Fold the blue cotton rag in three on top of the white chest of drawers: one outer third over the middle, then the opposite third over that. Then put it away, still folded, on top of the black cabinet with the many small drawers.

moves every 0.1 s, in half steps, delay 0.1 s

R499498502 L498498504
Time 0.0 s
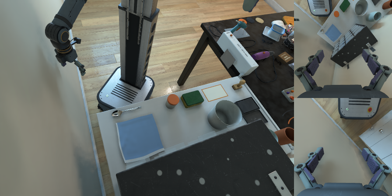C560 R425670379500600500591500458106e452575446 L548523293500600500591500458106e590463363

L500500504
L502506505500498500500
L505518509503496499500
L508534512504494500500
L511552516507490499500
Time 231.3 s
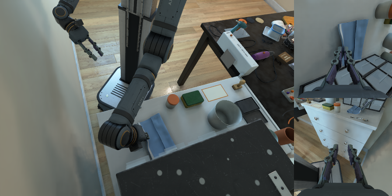C560 R456647388571542444439500421029e441590490 L517651289544588519581452534004e522594354

L510486507490500526500
L512486508490500526500
L513488506490500526500
L513488506488500527500
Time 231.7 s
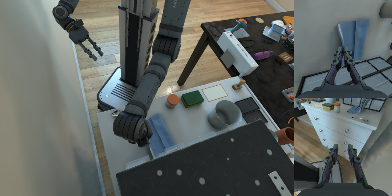C560 R456647388571542444439500421029e441590490 L519648290530595513587468537004e532598358

L513488506487500529500
L515490507486500531500
L516490509488500532500
L517490510488500532500
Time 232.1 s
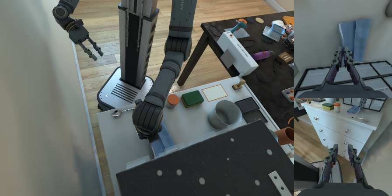C560 R456647388571542444439500421029e441590490 L521647291513599505591486539004e544600363

L517490510488498532500
L520492509487498534500
L520492509487500534500
L522494510487500534500
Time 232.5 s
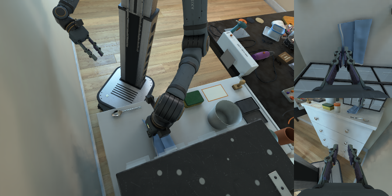C560 R456647388571542444439500421029e441590490 L524645293491599496591510539004e567595369

L520494509487500534500
L520496509487500534500
L518496508487500534500
L518498508487500534500
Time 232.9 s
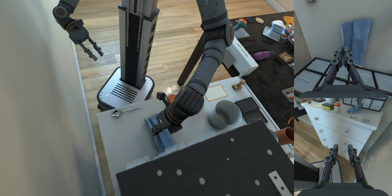C560 R457647388571542444439500421029e441590490 L527644294474596489588529537004e581587372

L518500508486500531500
L518502508486500531500
L518502508487498529500
L519504506487498529500
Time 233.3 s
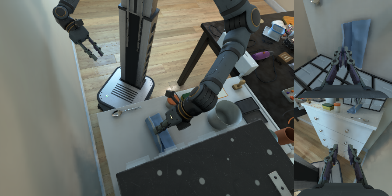C560 R457647388571542444439500421029e441590490 L530645296456588482581548534004e594572374

L519504506488498527500
L519506506489500526500
L521508507489500524500
L522510510490500522500
